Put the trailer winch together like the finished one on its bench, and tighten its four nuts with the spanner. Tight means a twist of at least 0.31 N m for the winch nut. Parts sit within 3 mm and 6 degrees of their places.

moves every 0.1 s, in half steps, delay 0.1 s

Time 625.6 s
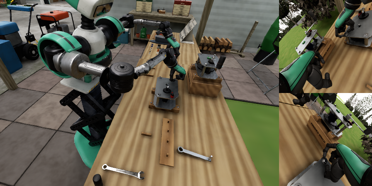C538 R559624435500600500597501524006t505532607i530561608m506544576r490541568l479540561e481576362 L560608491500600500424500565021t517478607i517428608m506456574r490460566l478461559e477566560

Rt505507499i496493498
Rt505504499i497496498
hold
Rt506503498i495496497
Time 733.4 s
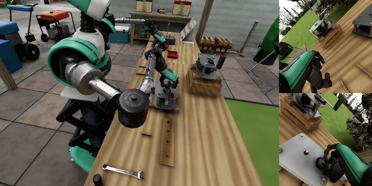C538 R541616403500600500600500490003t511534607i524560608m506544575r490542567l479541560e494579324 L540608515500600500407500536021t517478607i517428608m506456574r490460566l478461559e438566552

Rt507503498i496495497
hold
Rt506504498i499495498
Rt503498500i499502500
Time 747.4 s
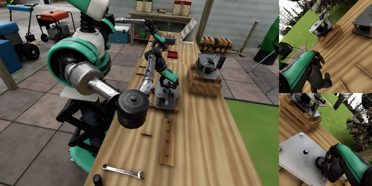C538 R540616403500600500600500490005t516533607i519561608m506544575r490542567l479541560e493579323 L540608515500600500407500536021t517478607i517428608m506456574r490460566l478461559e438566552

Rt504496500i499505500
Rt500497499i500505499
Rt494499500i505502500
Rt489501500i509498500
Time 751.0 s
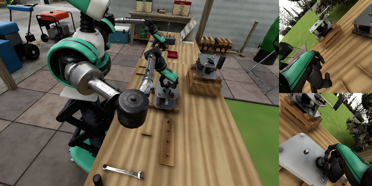C538 R540616403500600500600500490003t513534607i520559607m506544575r490542567l479541560e493579323 L539608515500600500407500536021t517478607i517428608m506456574r490460566l478461559e438566552

Rt506503498i498497499
Rt504498499i499502500
Rt503497499i499505500
Rt502496499i499507500
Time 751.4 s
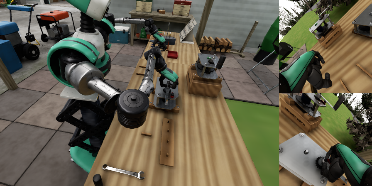C538 R540616403500600500600500490007t519531607i518561607m506544575r490542567l479541560e493579324 L540608515500600500407500536021t517478607i517428608m506456574r490460566l478461559e438566552

Rt498498500i501505501
Rt493499500i506501500
Rt488501500i510497500
Rt488503500i510495500
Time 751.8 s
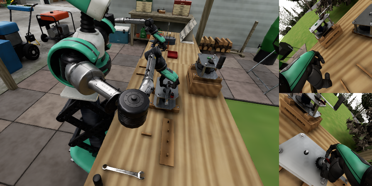C538 R541616403500600500600500490010t512529606i524565607m506544575r490542567l479541560e494579324 L540608515500600500407500536021t517478607i517428608m506456574r490460566l478461559e438566552

R500500500t493504500i506495500
Rt499505500i500495500
Rt504507499i497493498
Rt505507499i496493498
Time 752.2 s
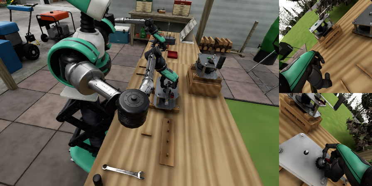C538 R541616403500600500600500490003t506534606i529559607m506544575r490542567l479541560e493579324 L540608515500600500407500536021t517478607i517428608m506456574r490460566l478461559e438566552

Rt505504499i497496498
Rt505503499i496496498
Rt506502498i495497497
Rt507503498i495497497
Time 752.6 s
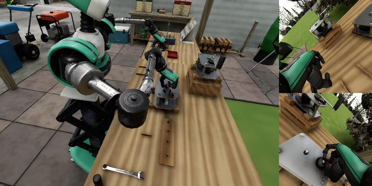C538 R541616403500600500600500490002t508534607i527559608m506544575r490542567l479541560e493579324 L540608515500600500407500536021t517478607i517428608m506456574r490460566l478461559e438566552

Rt507503498i495497497
Rt508503498i495496498
Rt507503498i496497499
Rt506504498i497497499
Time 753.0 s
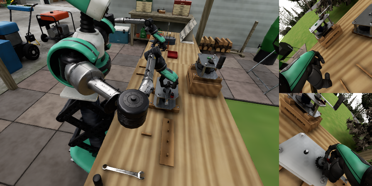C538 R540616403500600500600500490004t514533607i521559607m506544575r490542567l479541560e493579323 L539608515500600500407500536021t517478607i517428608m506456574r490460566l478461559e438566552

hold
Rt503498499i499504501
Rt502497499i499507501
Rt500497499
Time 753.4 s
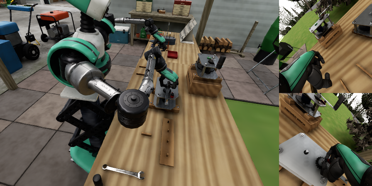C538 R540616403500600500600500490006t518531607i518560607m506544575r490542567l479541560e493579323 L540608515500600500407500536021t517478607i517428608m506456574r490460566l478461559e438566552

R500500500t495498500i504504500
Rt490500500i509499500
Rt488502500i512496500
Rt491504500i508495500
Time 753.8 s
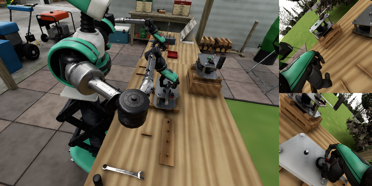C538 R541616403500600500600500490010t511529607i525565608m506544575r490542567l479541560e493579324 L540608515500600500407500536021t517478607i517428608m506456574r490460566l478461559e438566552

Rt497505500i502495499
Rt502506499i497494498
Rt505507499i496493498
Rt505504499i497495499
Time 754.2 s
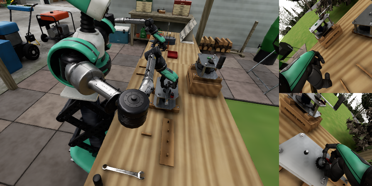C538 R540616403500600500600500490000t507536606i527557606m506544575r490542567l479541560e493579324 L540608515500600500407500536021t517478607i517428608m506456574r490460566l478461559e438566552

Ri497497499
Rt505502499i496498499
Rt506502498
Rt507502498i496498498
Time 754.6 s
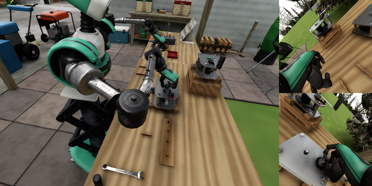C538 R540616403500600500600500490001t508535607i525558607m506544575r490542567l479541560e493579324 L540608515500600500407500536021t517478607i517428608m506456574r490460566l478461559e438566552

Rt508503498i496498498
Rt508503498i495498498
Rt507503497
hold
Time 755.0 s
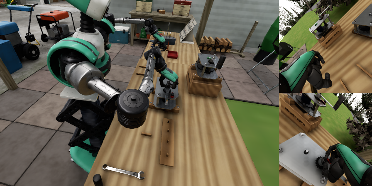C538 R540616403500600500600500490004t515533608i520560607m506544575r490542567l479541560e493579323 L539608515500600500407500536021t517478607i517428608m506456574r490460566l478461559e438566552

Rt503498499i499502500
Rt502497499i499506501
Rt501496500i499507501
Rt497498500i501505500
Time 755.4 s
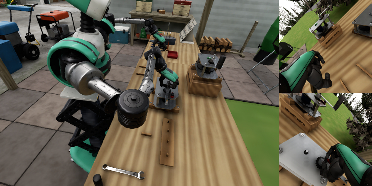C538 R540616403500600500600500490008t519530606i518563608m506544575r490542567l479541560e493579323 L540608515500600500407500536021t517478607i517428608m506456574r490460566l478461559e438566552

Rt492500500i507500500
Rt488502500i511497500
Rt489503500i510495500
Rt494504500i504495500
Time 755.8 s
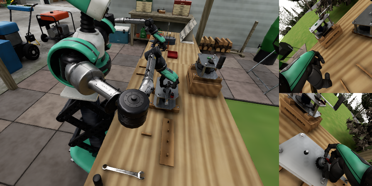C538 R540616403500600500600500490009t509530607i527564608m506544575r490542567l479541560e494579324 L540608515500600500407500536021t517478607i517428608m506456574r490460566l478461559e438566552

Rt500505499i499494499
Rt504507499i496493498
Rt505505499i496494498
Rt505503500
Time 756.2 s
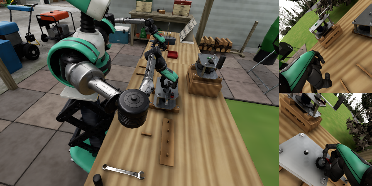C538 R540616403500600500600500490000t507536606i527557607m506544575r490542567l479541560e493579324 L540608515500600500407500536021t517478607i517428608m506456574r490460566l478461559e438566552

Rt505502499i497498499
Rt506502499
Rt507502498i496498498
Rt508502498i496498498
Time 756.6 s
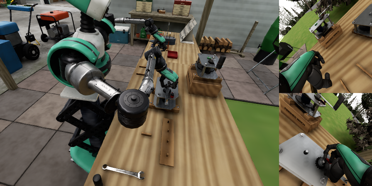C538 R540616403500600500600500490001t509535607i525558607m506544575r490542567l479541560e493579323 L540608515500600500407500536021t517478607i517428608m506456574r490460566l478461559e438566552

Rt508502498i495498498
Rt508503498i496497498
hold
Rt503498499i499502500
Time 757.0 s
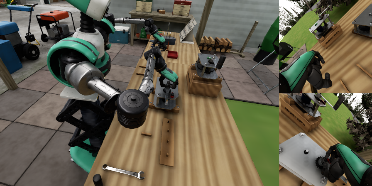C538 R540616403500600500600500490004t517533607i519560607m506544575r490542567l479541560e493579323 L540608515500600500407500536021t517478607i517428608m506456574r490460566l478461559e438566552

R502500500500500500500t502497499i499504500
R502500500t502496499i499506500
Rt499497500i500505501
Rt494499500i505502500
